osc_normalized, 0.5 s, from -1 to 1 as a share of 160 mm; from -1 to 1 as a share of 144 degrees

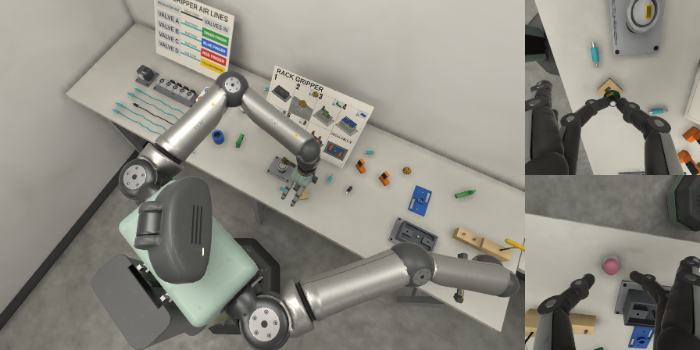R 599 -577 68, 0 0 -100, -49 87 0, 51, tips 0 -36 145, 23 98 133, 0 33 147, -23 99 132. L 490 1 89, -1 0 -100, 99 11 -1, 8, tips 0 14 145, 23 -89 140, 0 -11 146, -23 -89 140. Base. Camera 122 -214 1178, 24 30 -92, 72 -69 -4

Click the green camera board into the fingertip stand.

[0.000, 0.002, 0.001, 0.000, 0.000, 0.000, 0.18, 0.000, 0.000, 0.000, 0.000, -0.004, 0.004, 0.000, 0.000, 0.000, 0.000, -0.001, 0.003, 0.035, 0.244, 0.068, 0.000, 0.000, -0.255, 1.00, 0.000, 0.000, 0.000, 0.000, 0.035, 0.019, 0.000, 0.000, 0.000, 0.000, 0.035, 0.019, 0.000, 0.000, 0.000]
